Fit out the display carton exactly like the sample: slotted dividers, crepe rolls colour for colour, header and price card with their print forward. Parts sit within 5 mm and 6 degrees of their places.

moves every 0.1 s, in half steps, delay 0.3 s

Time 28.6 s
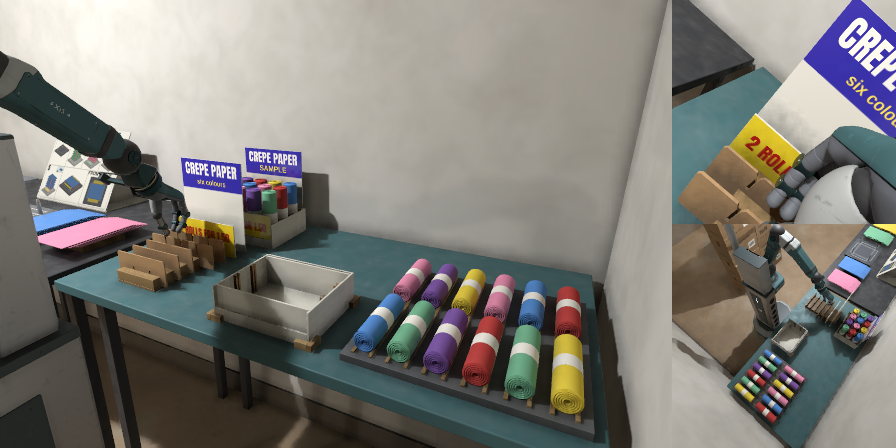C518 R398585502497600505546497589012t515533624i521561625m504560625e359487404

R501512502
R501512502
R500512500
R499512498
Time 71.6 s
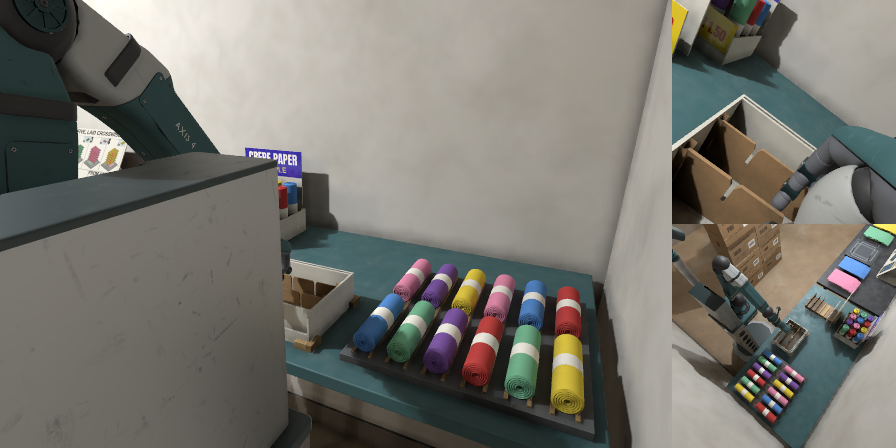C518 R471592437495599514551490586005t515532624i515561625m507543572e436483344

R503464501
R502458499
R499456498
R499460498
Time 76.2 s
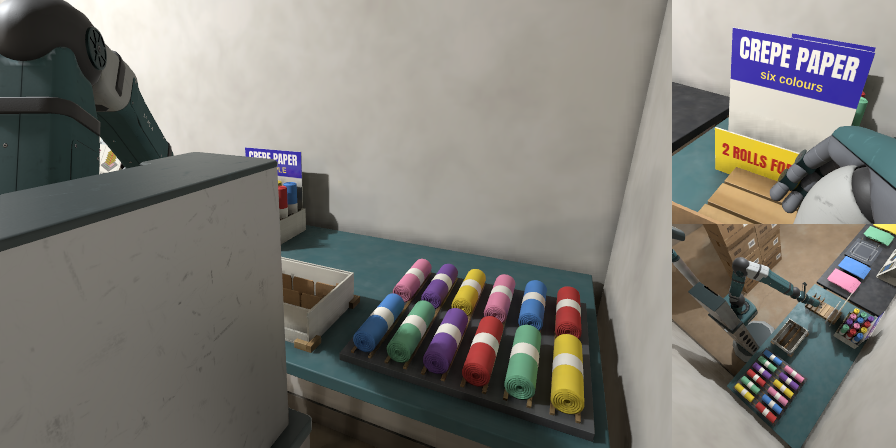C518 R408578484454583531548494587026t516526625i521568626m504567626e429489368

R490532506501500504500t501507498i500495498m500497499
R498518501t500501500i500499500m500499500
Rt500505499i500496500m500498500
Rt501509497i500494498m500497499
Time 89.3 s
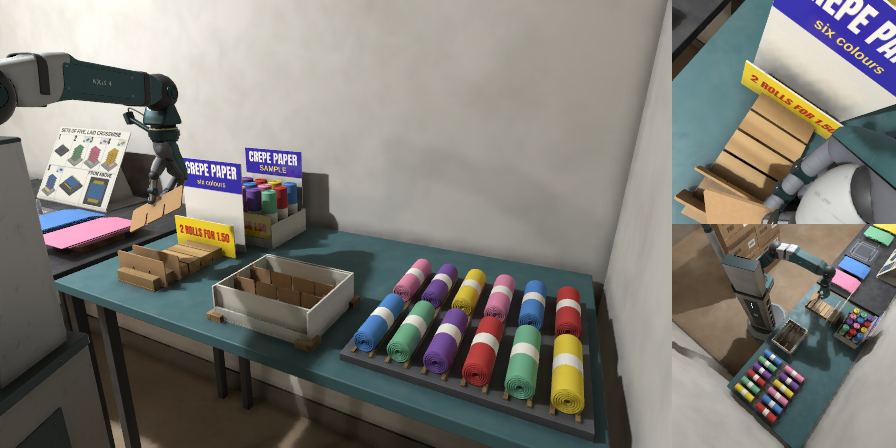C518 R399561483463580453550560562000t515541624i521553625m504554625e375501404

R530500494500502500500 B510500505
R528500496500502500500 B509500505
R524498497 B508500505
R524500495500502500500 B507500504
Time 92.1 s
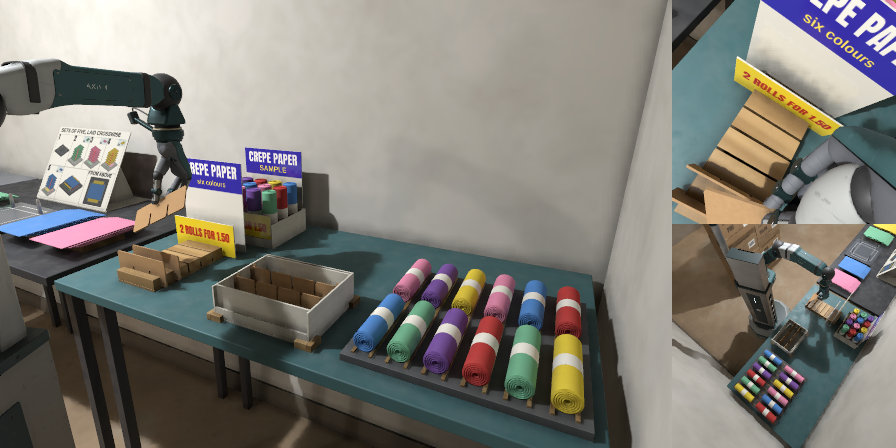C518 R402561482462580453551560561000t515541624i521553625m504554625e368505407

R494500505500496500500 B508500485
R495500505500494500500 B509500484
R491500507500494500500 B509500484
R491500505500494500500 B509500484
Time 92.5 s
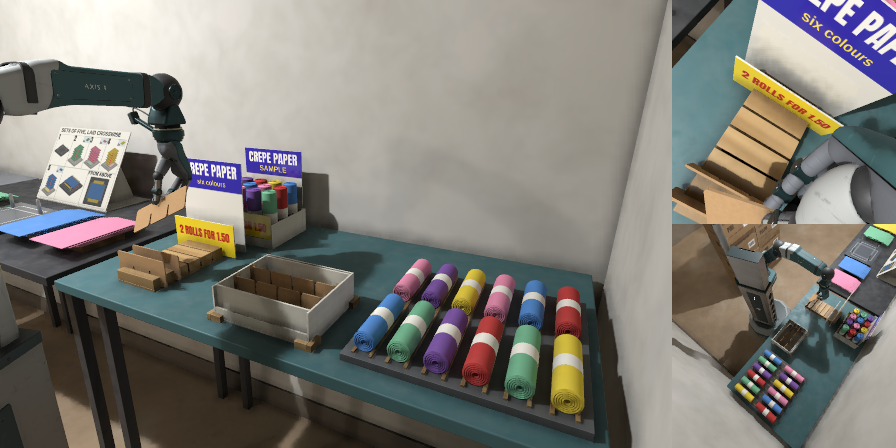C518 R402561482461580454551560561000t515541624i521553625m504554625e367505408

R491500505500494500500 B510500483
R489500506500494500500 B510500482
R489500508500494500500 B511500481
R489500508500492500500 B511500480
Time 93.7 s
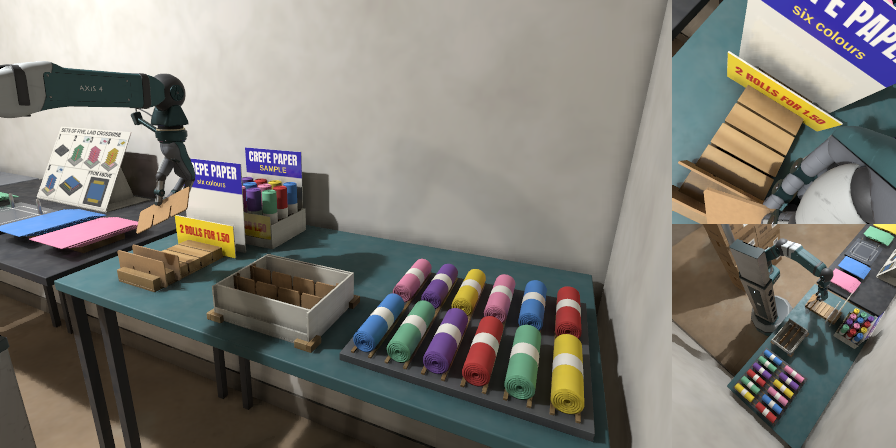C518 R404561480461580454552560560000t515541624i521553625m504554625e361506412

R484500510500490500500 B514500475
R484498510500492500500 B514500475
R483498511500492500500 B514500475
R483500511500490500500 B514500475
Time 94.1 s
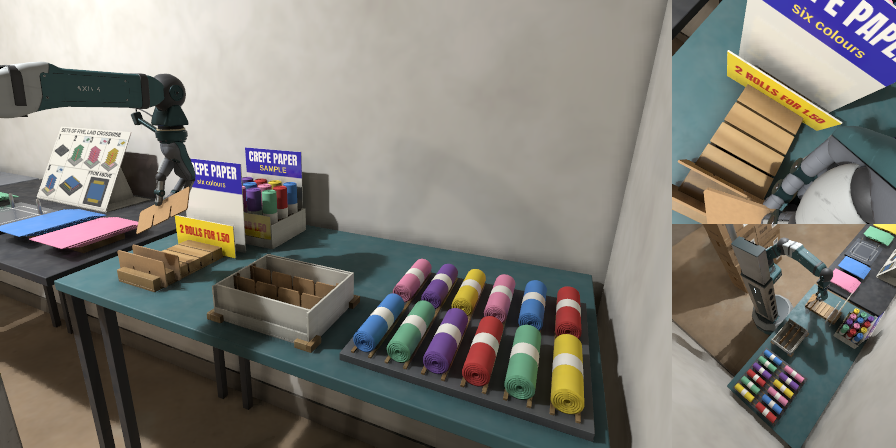C518 R404561480461580454552560560000t515541624i521553625m504554625e358506413

R483500512500490500500 B514500474
R482500513500490500500 B514500473
R483500510500490500500 B515500473
R481500512500490500500 B515500474
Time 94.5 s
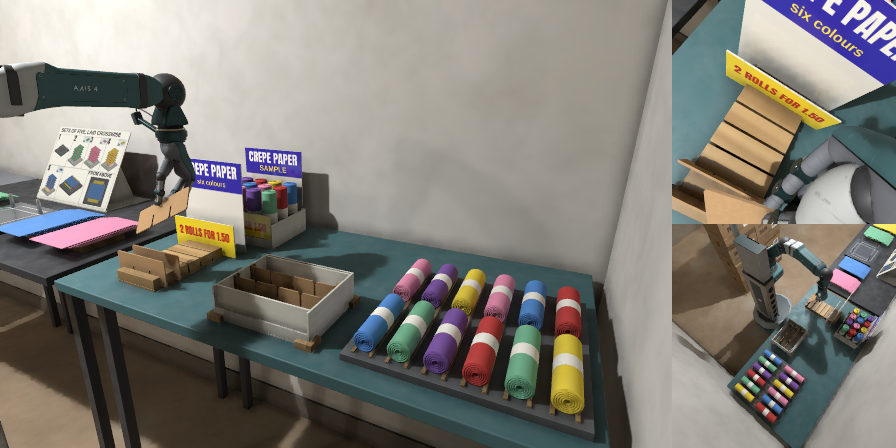C518 R404561480460580454552560560000t515541624i521553625m504554625e355506415

R480500513500490500500 B515500474
R481500511500488500500 B515500473
R481500511500490500500 B515500473
R481498511500490500500 B514500473
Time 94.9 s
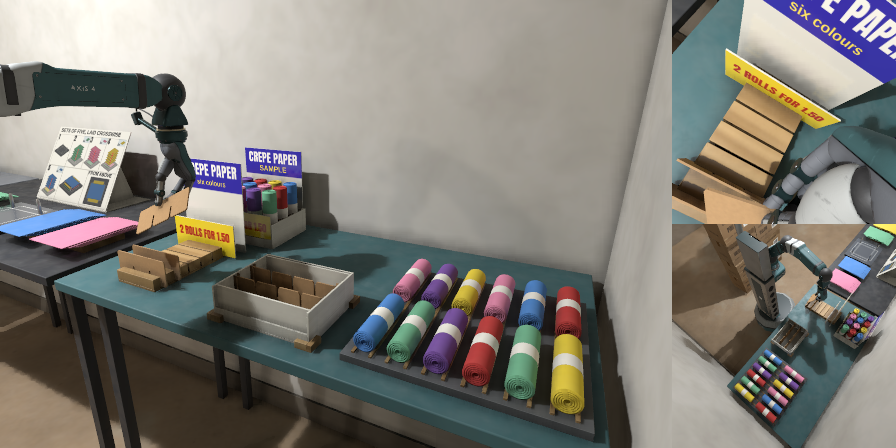C518 R404561479460580455553560560000t515541624i521553625m504554625e353506418

R481500512500490500500 B514500474
R482500512500490500500 B515500474
R480500513500490500500 B515500474
R480500514500490500500 B515500473
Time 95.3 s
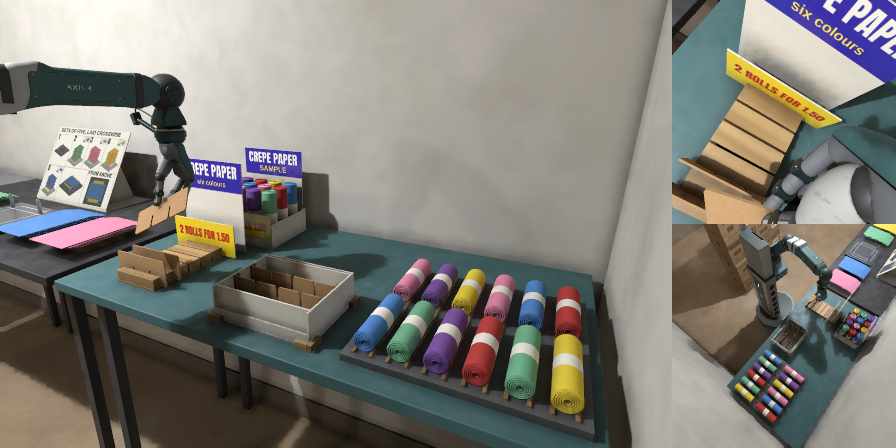C518 R404561479460580454552560560000t515541624i521553625m504554625e350506420

R481500511500490500500 B514500474
R481500512500490500500 B514500474
R482500512500488500500 B514500475
R482498512500488500500 B514500475
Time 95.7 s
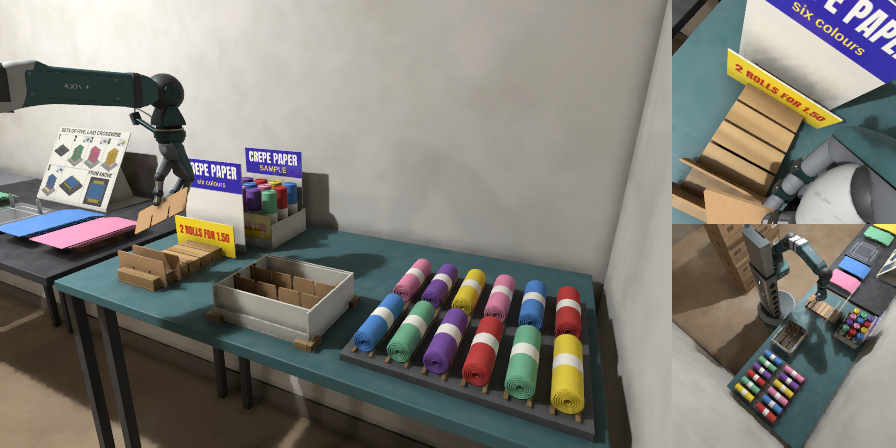C518 R404561479460580455552560560000t515541624i521553625m504554625e347505423

R479498513500490500500 B514500476
R481500512500492500500 B514500476
R481500512500490500500 B513500476
R481500512500490500500 B513500476
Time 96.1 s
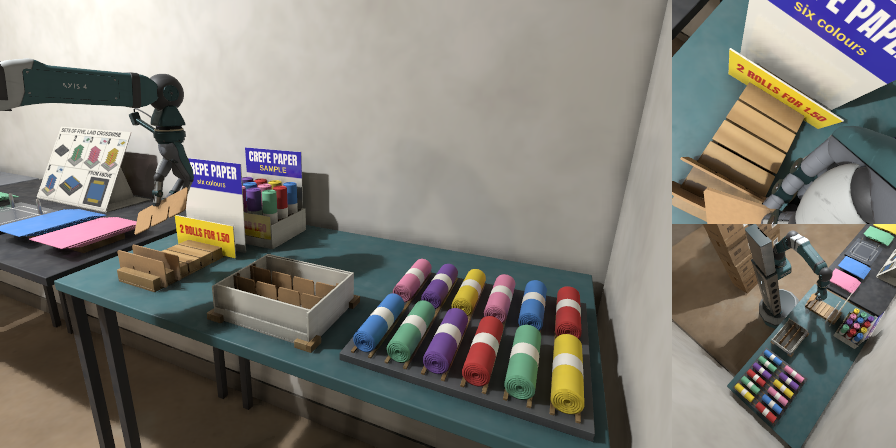C518 R403561479461580454552560560000t515541624i521553625m504554625e344504425

R483500511500490500500 B512500477
R483500511500492500500 B512500478
R483500512500492500500 B512500479
R481500512500492500500 B512500479
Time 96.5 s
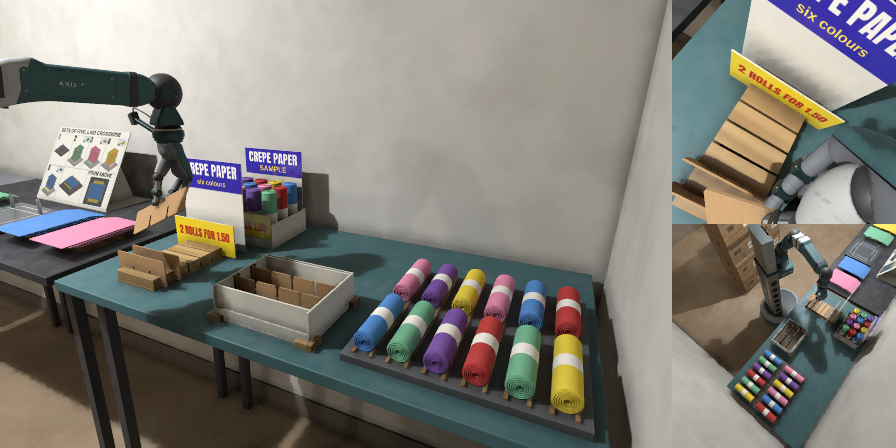C518 R403561479461580454552560561000t515541624i521553625m504554625e341503428

R481498512500490500500 B512500480
R485498511500492500500 B511500480
R485500511500492500500 B510500481
R485502509500492500500 B510500482
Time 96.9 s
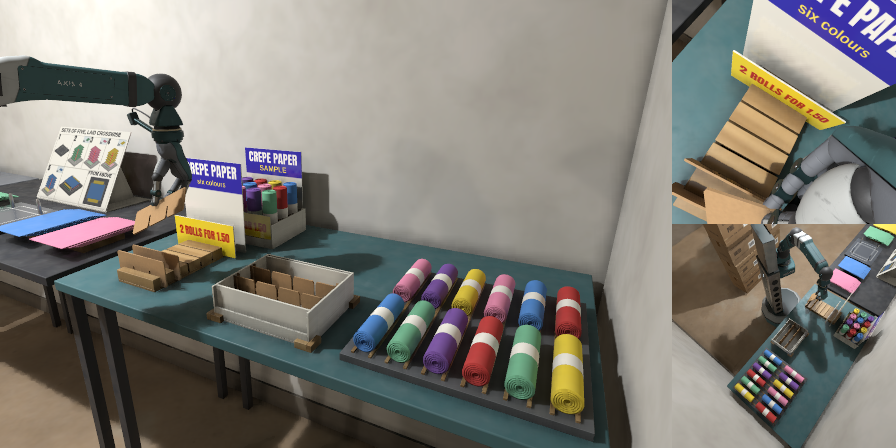C518 R402561480461580454552560561000t515541624i521553625m504554625e339502430

R485500509500492500500 B510500483
R484498511500492500500 B510500483
R486500509500494500500 B509500484
R486500509500494500500 B508500485
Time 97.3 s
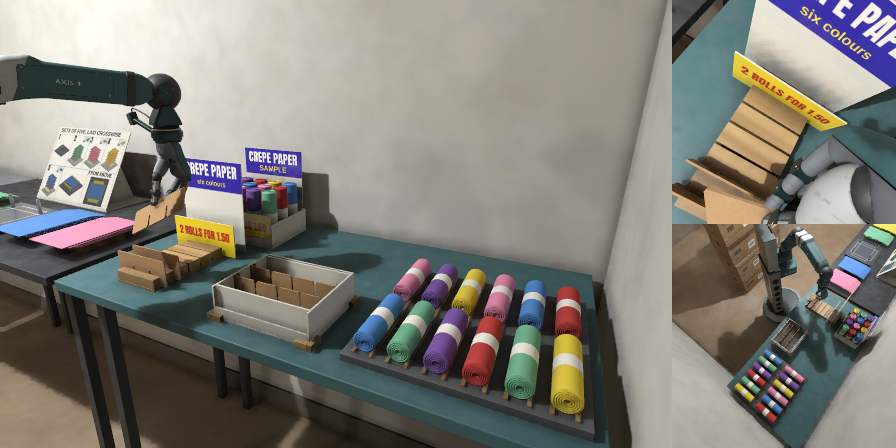C518 R402561480461580454551560561000t515541624i521553625m504554625e337501432

R487500511500494500500 B508500486
R489500509500494500500t503518493i499487495m501492496 B508500487
R489500509500494500500 B507500488
R488500507500494500500 B506500489
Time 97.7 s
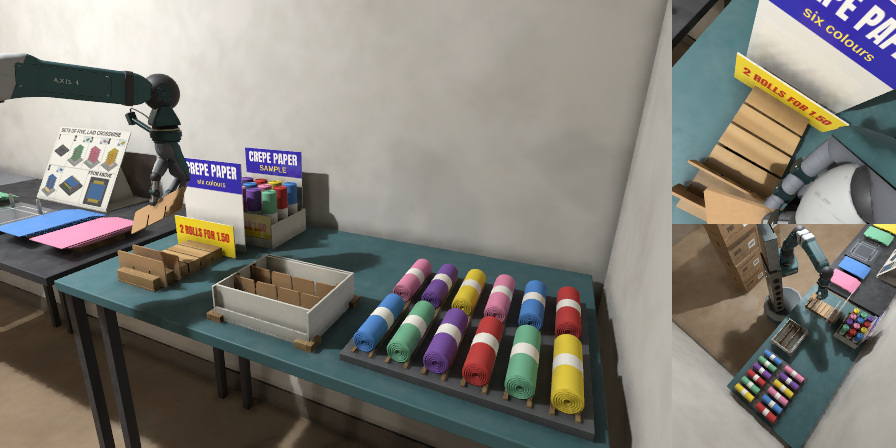C518 R401561480461580454551560561000t515541624i521553625m504554625e336500434

R490500508500494500500 B506500490
R490500508 B506500491
R490498508500496500500 B505500492
R492498505500496500500 B504500492
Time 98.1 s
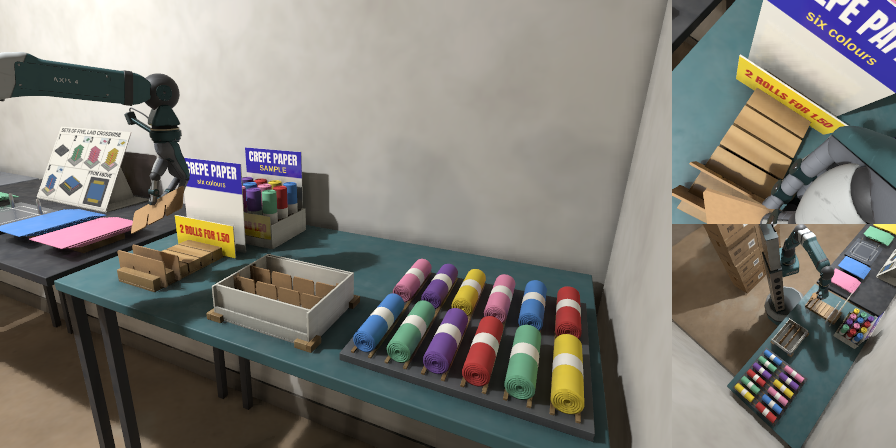C518 R401561481462580454551560562000t516541624i521553625m504553625e334499436

R492500505500496500500 B504500493
R494500506 B503500494
R493500508500498500500 B503500496
R494500506500498500500 B502500497
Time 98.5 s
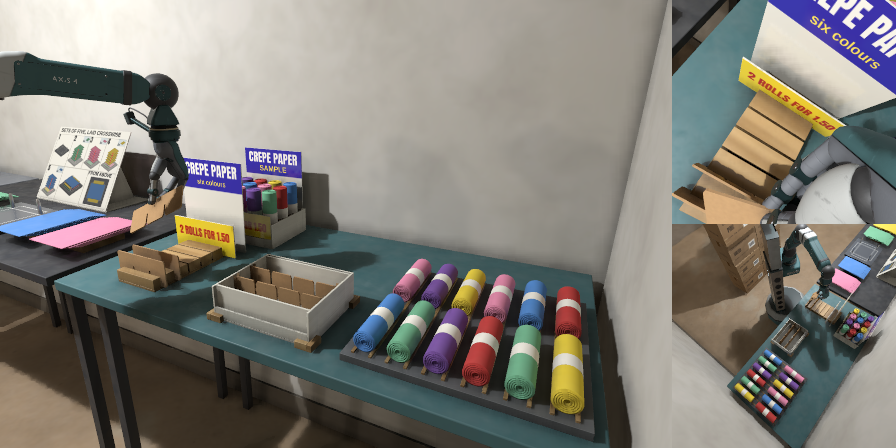C518 R400561482462580453550560562000t516541624i522553625m504553625e333499438

R494500506500498500500 B502500498
R495500504500498500500 B501500498
R496500502
hold
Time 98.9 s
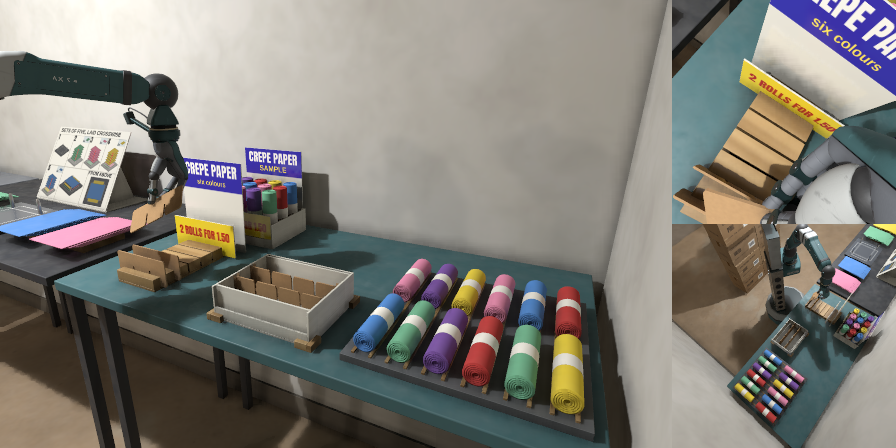C518 R399561483462580453550560562000t516541624i522553625m504553625e333499439

R497500501500498500500
hold
R499500502
hold
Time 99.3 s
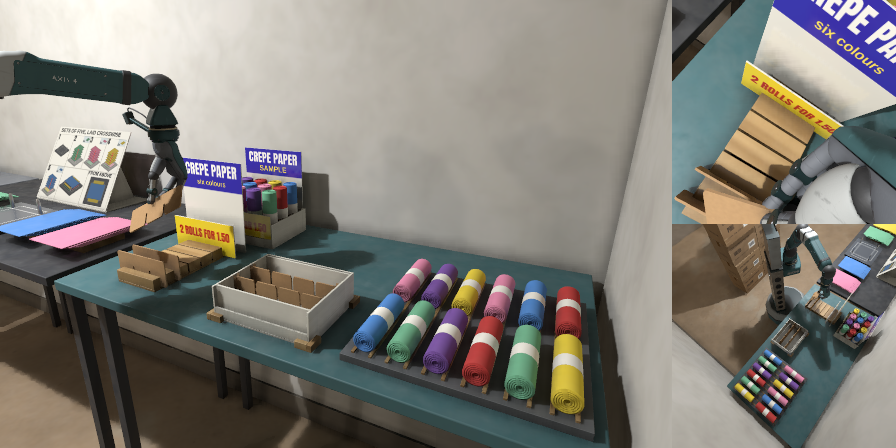C518 R399561483462580453550560562000t516541624i522553625m504553625e332498439

hold
hold
R507500495501504498500
R517500491503510495500
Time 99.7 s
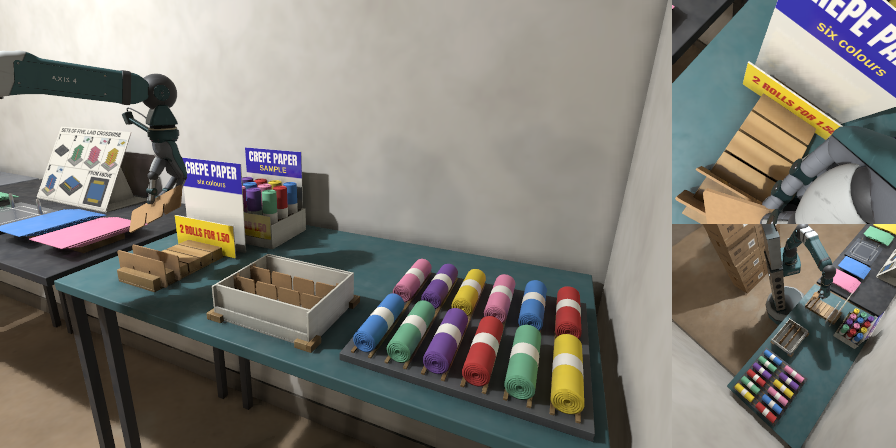C518 R399561483463580453549560563000t516541624i522553625m504553625e332498439

R527500486505518491500
R533500482506522490500
R535500479508524491500
R535500479508524491500
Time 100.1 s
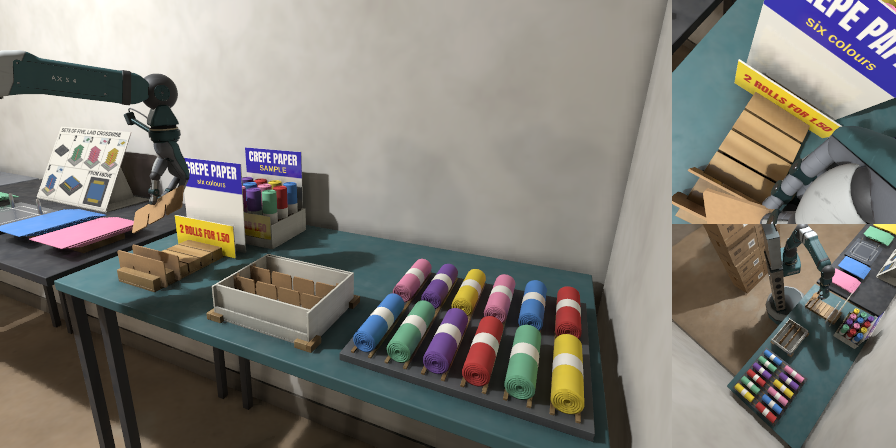C518 R401561482462581456554558561000t516541624i522553625m504553625e332498438

R536500477509524489500
R536500477509524489500
R536500477509524489500
R538500478509522489500
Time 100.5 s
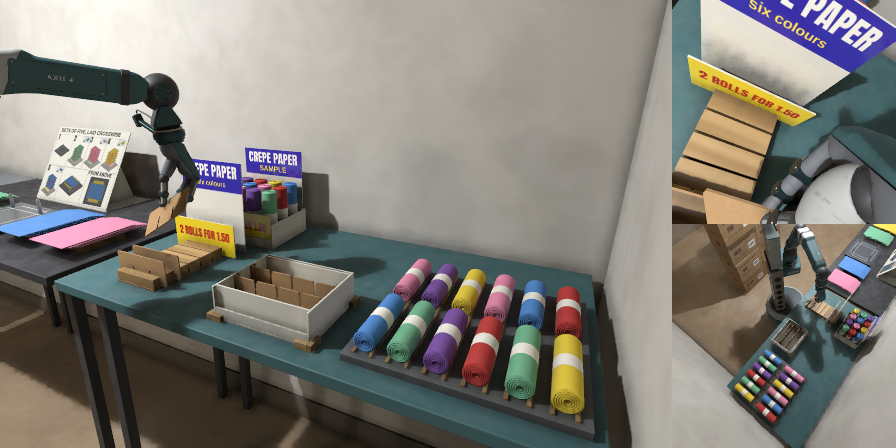C518 R408562479461586467568551553000t516541624i522553625m504553625e333498435

R539500477509522489500
R539500477509524489500
R537502476509524489500
R537502476509524489500t502519492i498487494m501494496
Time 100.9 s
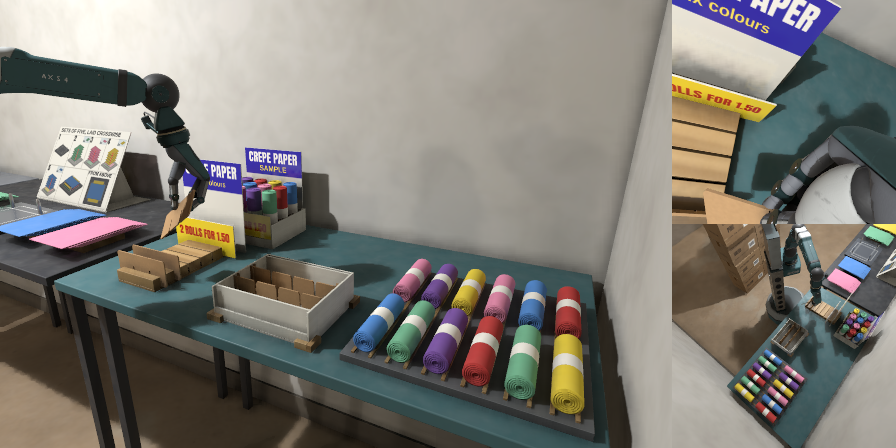C518 R416562475464591478580542543000t516541624i522553625m504553624e334497432

R537502476509522489500
R537502476509522489500
R536502477511522490500
R536502477512522488500
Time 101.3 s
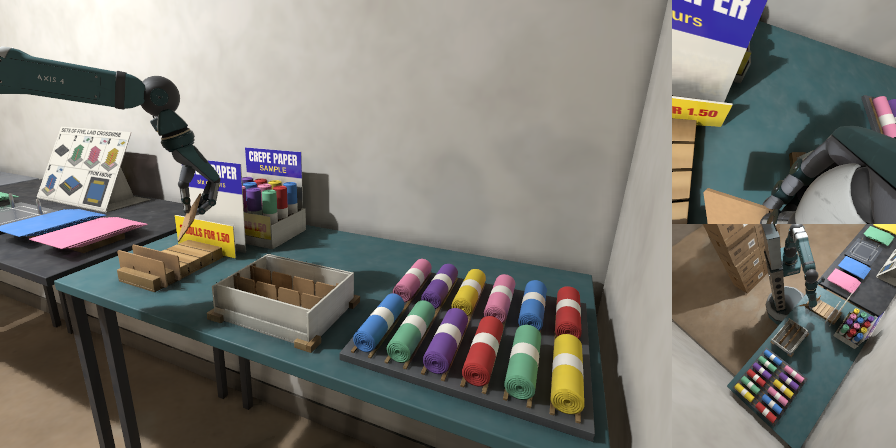C518 R424562470468594491589533531000t516541624i520553625m505553624e334497430

R536504477512522488500
R537502476512522488500i500488494m499495497
R539502477512522488500
R540502479512522488500
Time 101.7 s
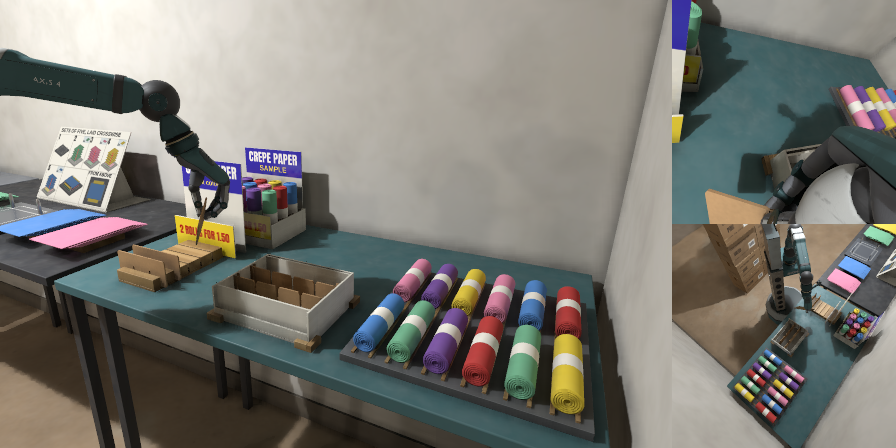C518 R432563466475597503595524518000t515541624i519553625m505553624e335497427

R539504477512522488500
R540504475512522488500
R540504475513522489500
R539504477513520489500
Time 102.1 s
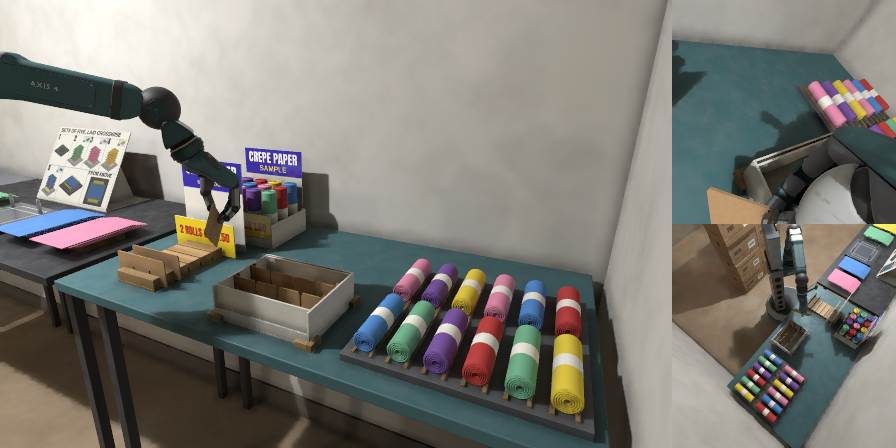C518 R441563462484598514599516504000t515541624i519554625m504553624e336497425

R537502476513520486500
R536502475514520487500
R538502474514520487500
R541502473514520487500
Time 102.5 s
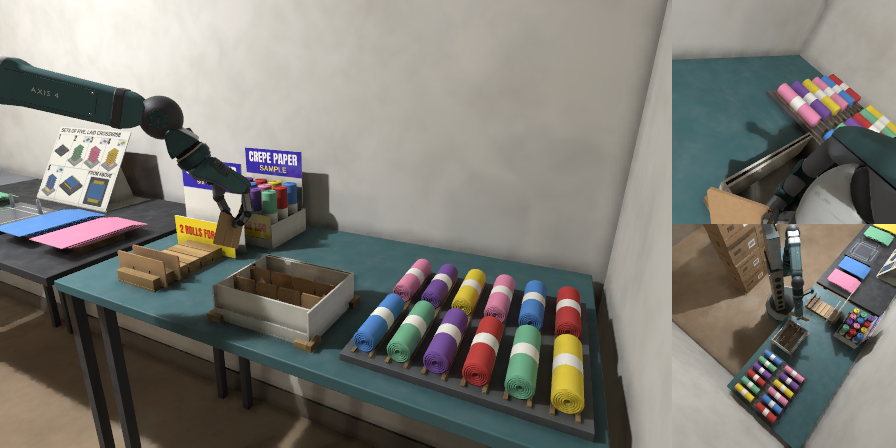C518 R450564458495597525599508490000t515541624i519554625m504553624e338498424

R541502473515520486500
R540500475515520486500t501518493i501487495m501494498
R540502475514518487500
R541504473514518487500
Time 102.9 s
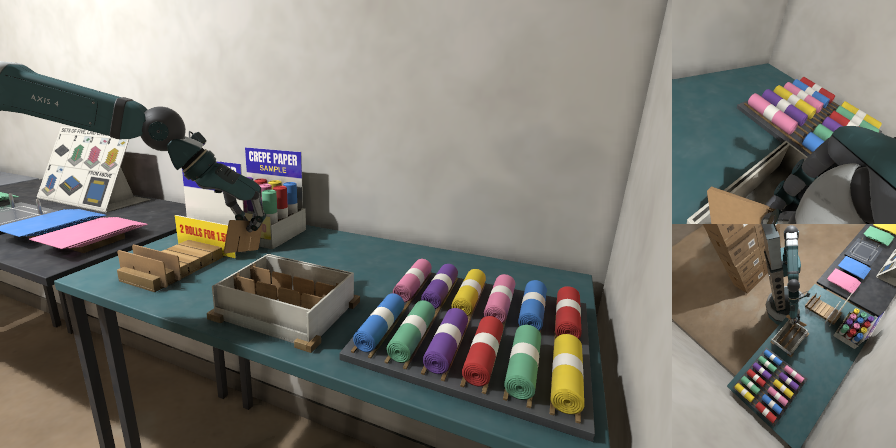C518 R459565453508593535597501475000t515541624i519554625m504553624e340499422

R541504473517518487500
R540504475518518485500
R542512476517518487500
R539518477514516487500
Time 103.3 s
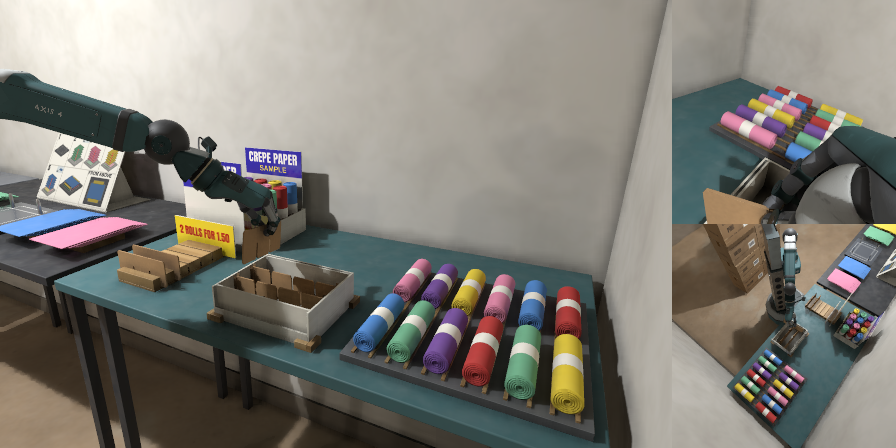C518 R468565448521588543593496463000t515541624i521553625m505554625e343501420

R525526485510510492500
R508528493
R501520498
R501506498501500498500
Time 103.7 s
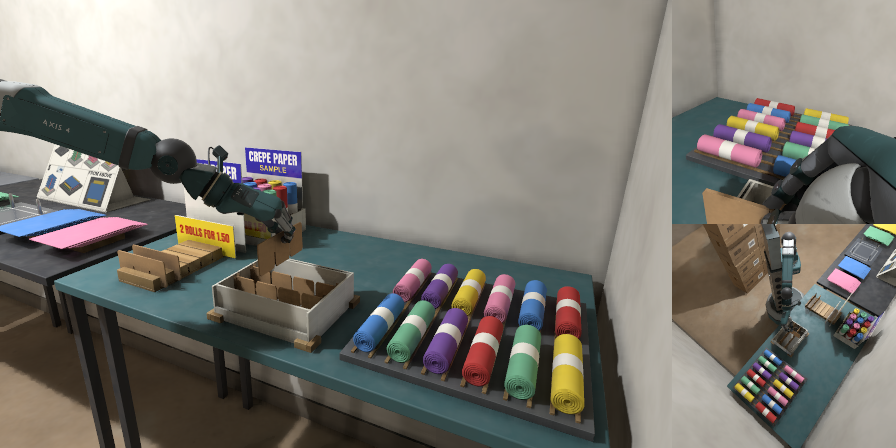C518 R476567444534580549587493451000t515541624i521553625m505554625e347505419

hold
hold
hold
hold
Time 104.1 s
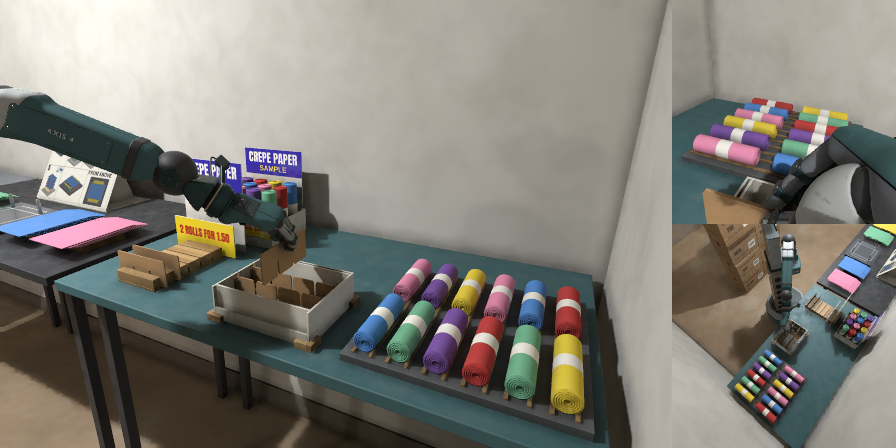C518 R477571444535579550587492450000t515541624i521553625m505554625e349506419

R497504501
R497510501501500503500
R498516499
R499518497501502503500
R499516497501502503500
R498512499
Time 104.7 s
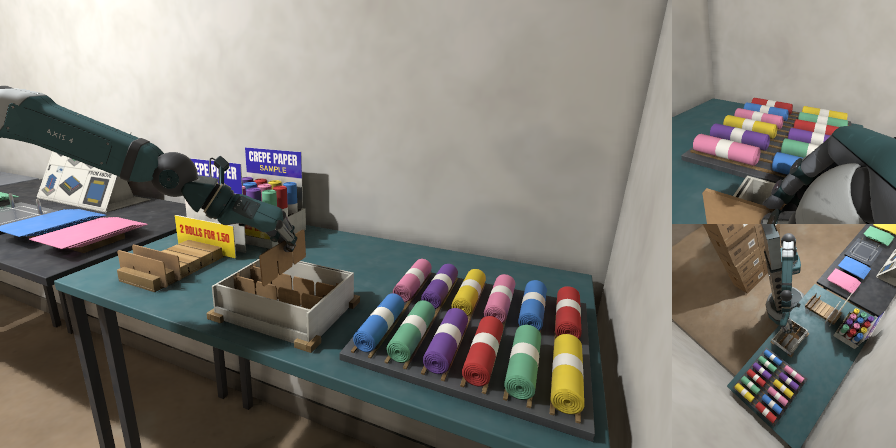C518 R477571444535579550587493450000t515541624i521553625m505554625e349506419

hold
hold
hold
R501502498t502518492i499487494
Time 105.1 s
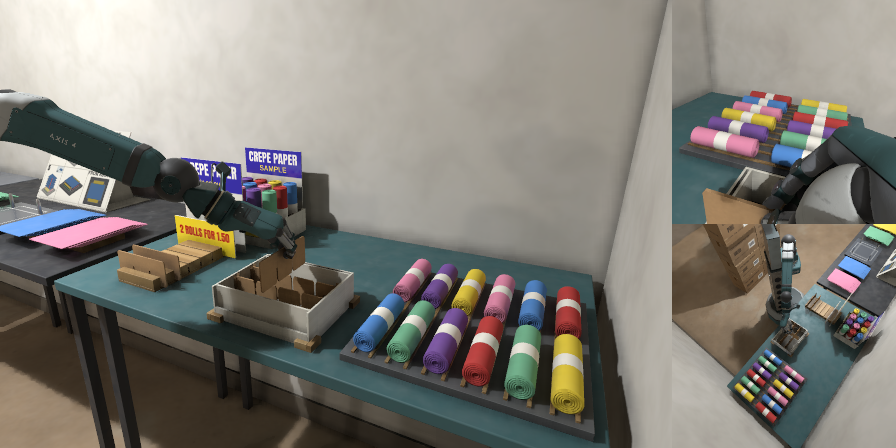C518 R477575443534579550586495450000t515541624i521553625m505554625e350507419

R501506498
R501508498
R501510498
R500510500
R500510500
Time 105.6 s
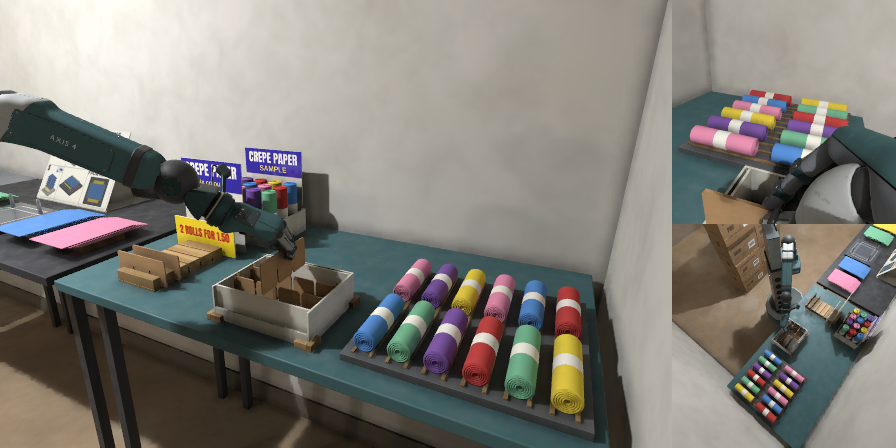C518 R477575443534580550586495450000t515541624i522553625m505554625e350507419

R500510500
R500510500
R500510500
R499510502
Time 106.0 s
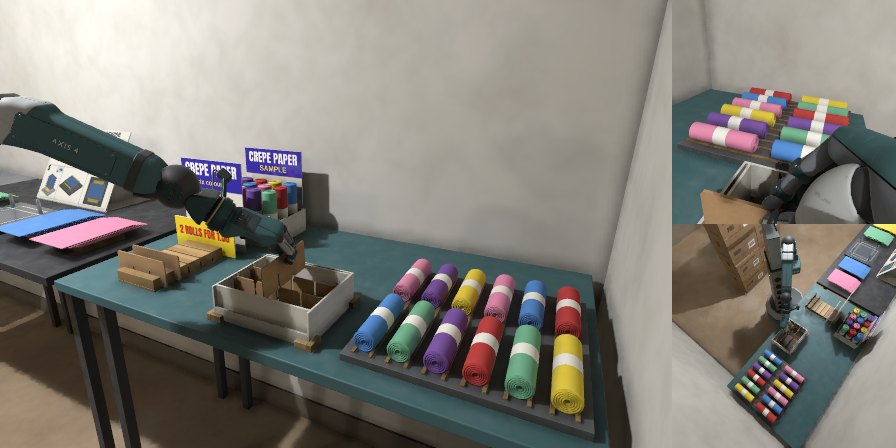C518 R477578443534580550586495450000t515541624i522552625m505554625e351508419

R500512500
R500512500
R500512500
R500512500
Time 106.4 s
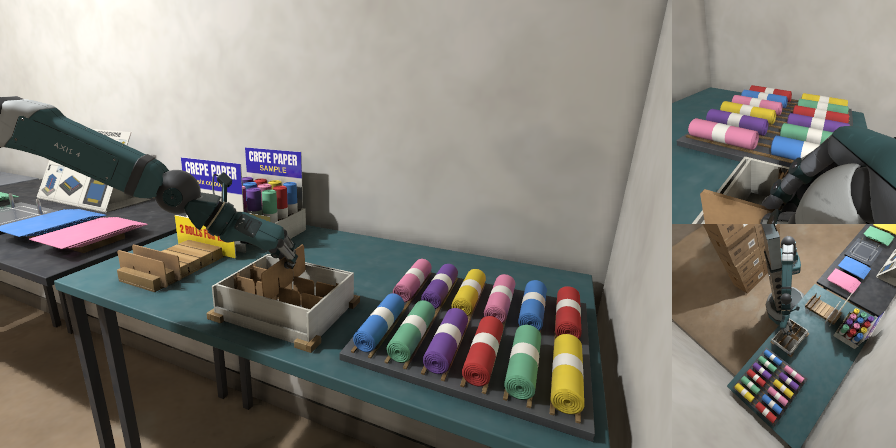C518 R477580443534580550586495450000t515541624i522552625m505554625e351508419

R500512500
R500510500
R500510500
R500512500t503519492
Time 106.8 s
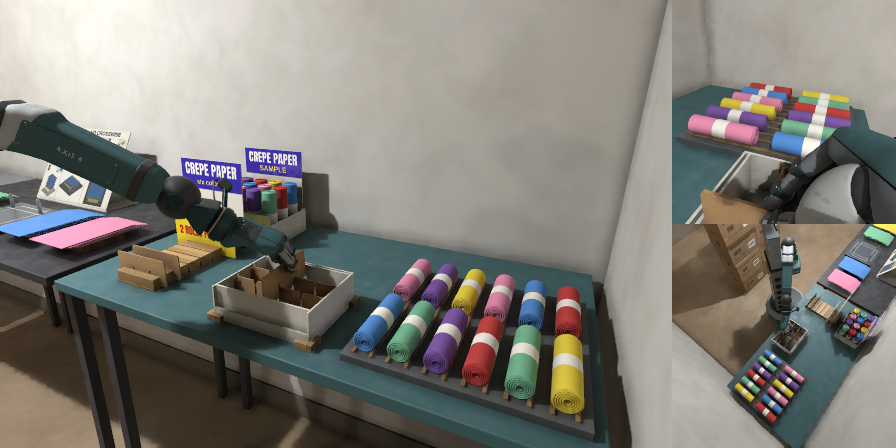C518 R477582443534580550586495450000t515541624i522552625m505554625e352509419

R500512500
R500510500
R500510500
R500512500
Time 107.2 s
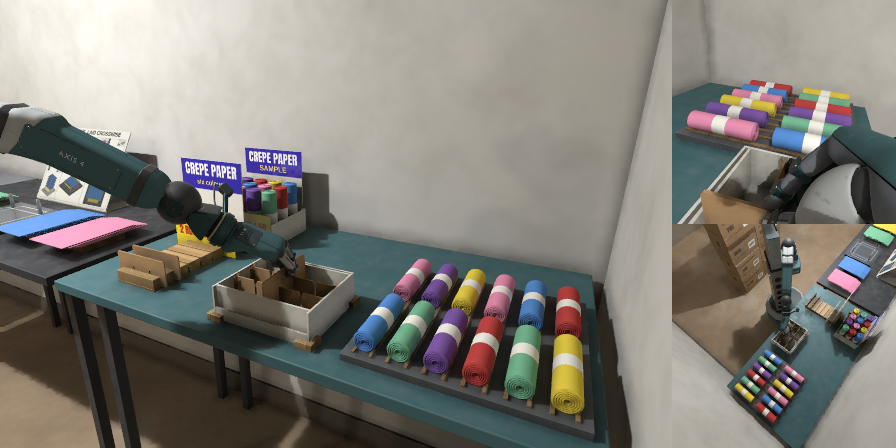C518 R477585443534580550586495450000t516541624i522552625m505554625e353510419

R500512500
R500512500
R498510499
R497510501
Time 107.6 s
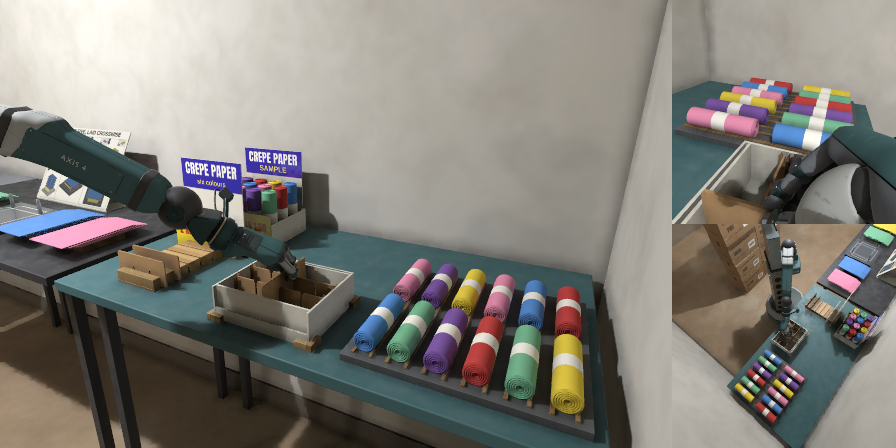C518 R477587443534580550586495450000t516541624i522552625m505554625e354511419

R499510502
R500512500
R500512500
R500510500
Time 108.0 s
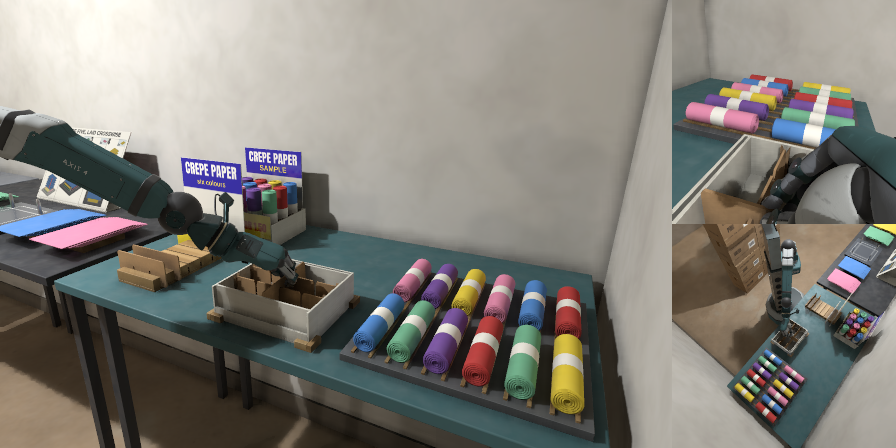C518 R477590443534580550586495450000t516541624i522552625m505554625e354512419

R500508500
hold
hold
hold
